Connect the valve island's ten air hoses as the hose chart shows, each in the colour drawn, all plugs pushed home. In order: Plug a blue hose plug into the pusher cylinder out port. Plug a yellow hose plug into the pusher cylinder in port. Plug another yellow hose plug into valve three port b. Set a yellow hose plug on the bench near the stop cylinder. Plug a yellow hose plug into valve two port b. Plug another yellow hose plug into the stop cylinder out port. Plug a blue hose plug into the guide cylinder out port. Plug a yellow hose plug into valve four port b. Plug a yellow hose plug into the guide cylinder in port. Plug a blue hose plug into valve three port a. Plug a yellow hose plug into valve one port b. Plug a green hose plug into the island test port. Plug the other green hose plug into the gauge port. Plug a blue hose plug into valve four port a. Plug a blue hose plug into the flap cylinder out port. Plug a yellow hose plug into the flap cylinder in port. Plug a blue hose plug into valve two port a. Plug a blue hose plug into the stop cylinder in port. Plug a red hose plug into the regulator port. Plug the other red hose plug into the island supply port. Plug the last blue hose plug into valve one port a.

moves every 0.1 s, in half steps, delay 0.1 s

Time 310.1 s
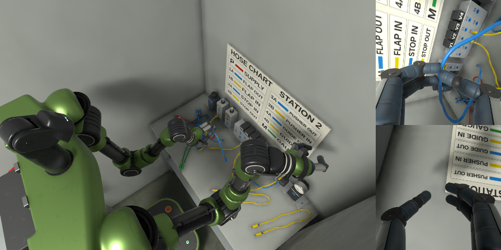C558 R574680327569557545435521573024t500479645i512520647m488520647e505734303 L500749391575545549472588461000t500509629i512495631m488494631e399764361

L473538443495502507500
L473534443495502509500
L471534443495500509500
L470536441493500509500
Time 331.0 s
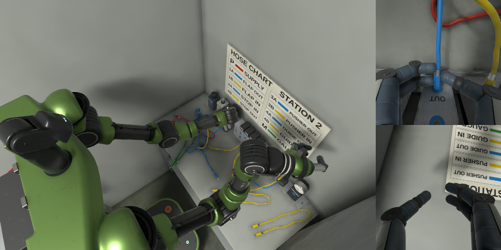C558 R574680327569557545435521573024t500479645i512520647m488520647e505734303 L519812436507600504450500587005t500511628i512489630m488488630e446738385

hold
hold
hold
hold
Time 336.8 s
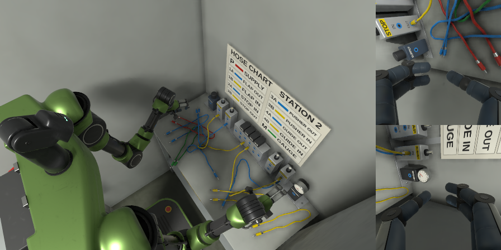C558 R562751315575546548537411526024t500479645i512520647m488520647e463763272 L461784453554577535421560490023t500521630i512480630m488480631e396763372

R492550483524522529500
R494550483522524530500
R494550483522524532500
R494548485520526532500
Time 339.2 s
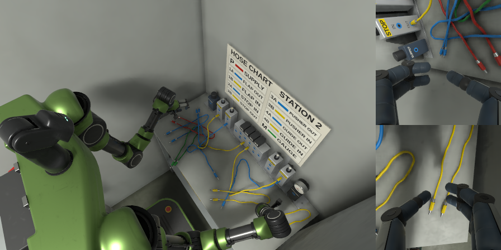C558 R558797303527596503559486421024t500479645i512520647m488520647e471761271 L462784453554577535421560490023t500521630i512480630m488480631e396763372

R501530494490538519500
R501528494490536519500
R501524496490532515500
R500520496492528513500
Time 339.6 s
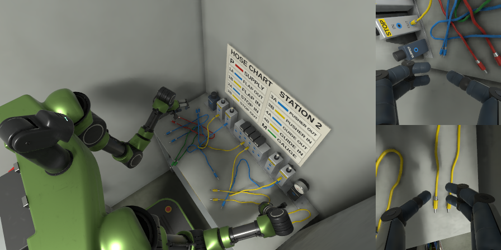C558 R558803302513599493541488410024t500479645i512520647m488520647e475760272 L462784453554577535421560490023t500521630i512480630m488480631e396763372

R498514496493520511500
R500508498495514507500
R500504498496508502500
hold
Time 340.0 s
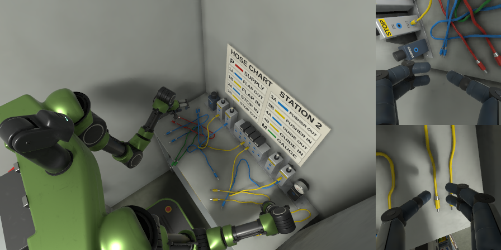C558 R558806301504599487528486405024t500479645i512520647m488520647e477759273 L462784453554577535421560490023t500521630i512480630m488480631e396763372

hold
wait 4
L500500500
hold
hold
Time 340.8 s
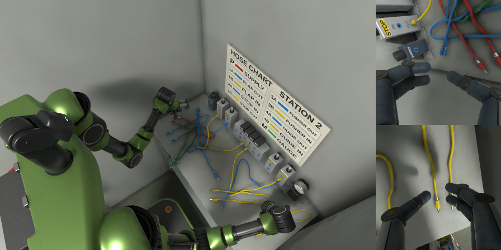C558 R558807301504599486527485405024t500479645i512520647m488520647e477759273 L462784453554577535421560490023t500521630i512480630m488480631e396763372

hold
Rm500501500
Rt500492503i500508502m500508502
Rt500475505i500525504m500525504
Rt500461503i500538502m500543502
Rt500456498i500545498m500545498
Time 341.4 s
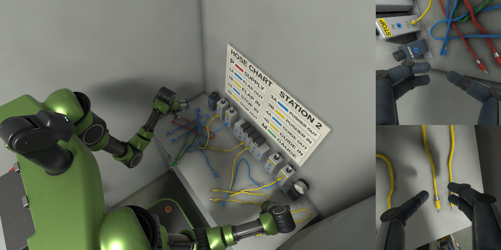C558 R558807301504599486527485405040t500471648i512528649m488528649e477759273 L462784453554577535421560490023t500521630i512480630m488480631e396763372

Rt500469495i500533495m500532495
Rt500482496i500519496m500516496
hold
Rt500497499
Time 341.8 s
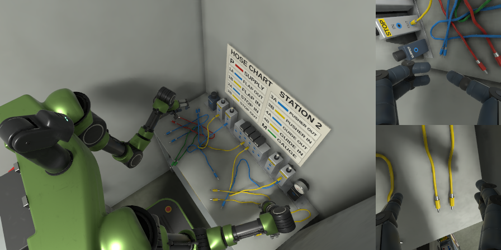C558 R558807301504599486527485405126t500428646i512572647m488572647e477759273 L462784453554577535421560490023t500521630i512480630m488480631e396763372

R500500498t500504500i500496500m500496500
R498502498t500512500i500488500m500488500
R498504498
R496510499502502502500t500510499i500490499m500490499
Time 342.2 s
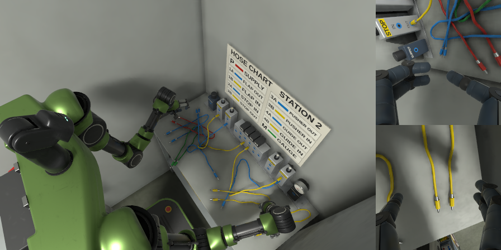C558 R558807301504599486527485405116t500433646i512566647m488565647e477759273 L462784453554577535421560490023t500521630i512480630m488480631e396763372

R496514497t500510499i500490499m500490499
R496518497t500510500i500489500m500489500
R495520495t500511500i500488500m500488500
R495526495502502500500t500512500i500487498m500488498
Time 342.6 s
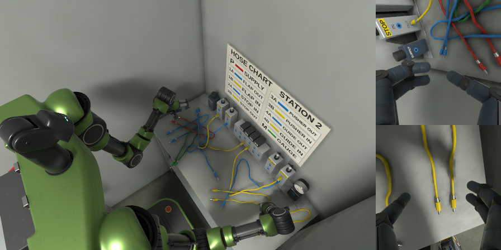C558 R558810301503599487526486404091t500445646i512553647m488553647e477759273 L462784453554577535421560490023t500521630i512480630m488480631e396763372

R495532495t500511496i500488494m500488494
R496536497t500511491i500487488m500487488
R498538496t500513484i500488486m500488486
R498536496t500512487i500489490m500489490
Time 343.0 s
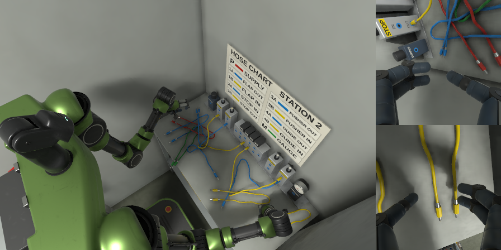C558 R557816300503599488525487404059t500459640i512536638m488536638e476760272 L462784453554577535421560490023t500521630i512480630m488480631e396763372

R498530498t500511492i500490495m500490495
R498522500t500511497i500490498m500490498
R498516500t500512499i500488499m500488499
Rt500502500i500499500m500499500
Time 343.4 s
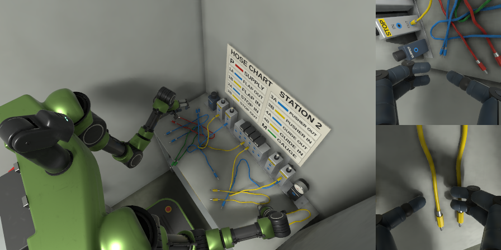C558 R557821300503599488525487404032t500474629i512524631m488524631e475760272 L462784453554577535421560490023t500521630i512480630m488480631e396763372

Rt500502499i500498499m500498499
Rt500504499i500496499m500496499
hold
Rt500505499i500495498m500495498
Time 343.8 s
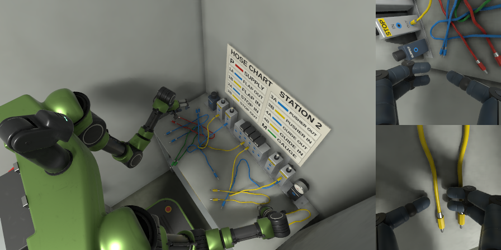C558 R557822300503599488525488404021t500480627i512519630m488519630e476760272 L462784453554577535421560490023t500521630i512480630m488480631e396763372

R498502498t500504500i500496499m500496499
Rt500503499i500496499m500496499
Rt500503500
Rt500503500i500497500m500497500
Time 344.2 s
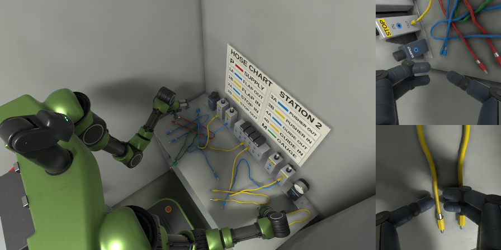C558 R557822300503599488525487404011t500485626i512514628m488514629e475760272 L462784453554577535421560490023t500521630i512480630m488480631e396763372

Ri500497500m500497500
Rt500502500i500497500m500497500
Rt500502500i500497500m500497500
Rt500502500m500497500
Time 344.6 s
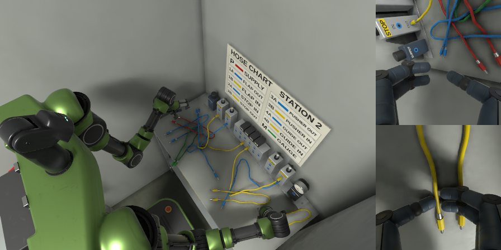C558 R557822300503599488525487404005t500488626i512511628m488511628e475760272 L462784453554577535421560490023t500521630i512480630m488480631e396763372

Rt500503500i500498500
Rt500499503i500499502m500499502
Rt500501503i500498502m500497502
Rt500501503i500497502
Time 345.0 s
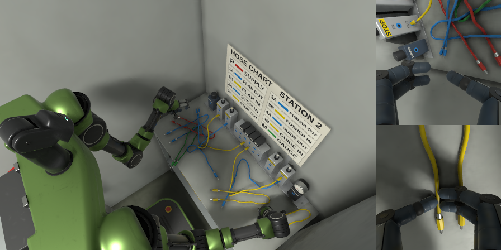C558 R557822300503599488525487404002t500490627i512509629m488509630e475760272 L462784453554577535421560490023t500521630i512480630m488480631e396763372

Rt500502502i500496501m500496501
Rt500503501i500495500m500495500
Rt500504501i500494500m500494500
Rt500499500i500494499m500494499
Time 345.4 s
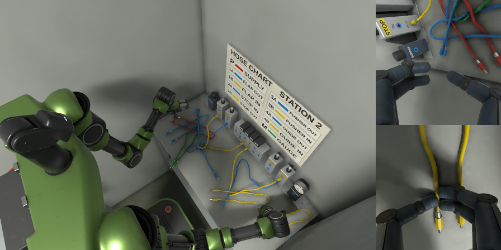C558 R557821300503599488525487404000t500491629i512507632m488506632e476760272 L462784453554577535421560490023t500521630i512480630m488480631e396763372

Rt500502499i500497498m500497498
Rt500506497i500495496m500495496
R498504498t500509495i500493495m500493495
R498498498i500493496
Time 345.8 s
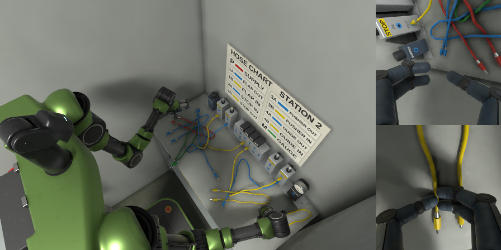C558 R557821300503599488525487404000t500491629i512506631m488505632e476760272 L462784453554577535421560490023t500521630i512480630m488480631e397763372

R498492498
R498484500
R498478500
R498478500
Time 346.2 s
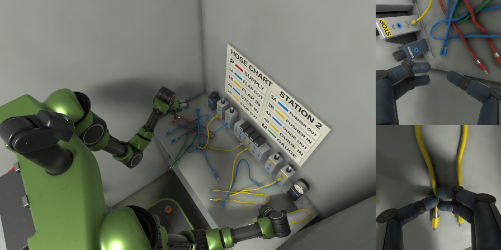C558 R557820300503599488525487404000t500492629i512505631m488505631e475760272 L462784453554577535421560490023t500521630i512480630m488480631e396763372

R496480500
R496484500
R498490500
hold
